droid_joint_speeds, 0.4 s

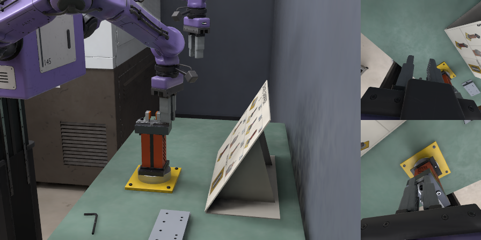R joints 119 7 54 94 101 71 64, 462 10 203, 0 0 -100, -25 -97 0, 14. L joints 147 65 40 109 78 106 -134, 459 338 331, 0 0 -100, 72 -69 0, 28. Torso joints 823. Base. Camera 838 -1147 593, -27 91 -31, 96 28 0

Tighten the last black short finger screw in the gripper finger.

[-0.07, -0.01, 0.09, -0.03, -0.10, 0.09, -1.87, 0.85, 0.00, 0.00, 0.00, 0.00, 0.00, 0.00, 0.00, 0.70, -0.001, 0.000, 0.000, 0.000]
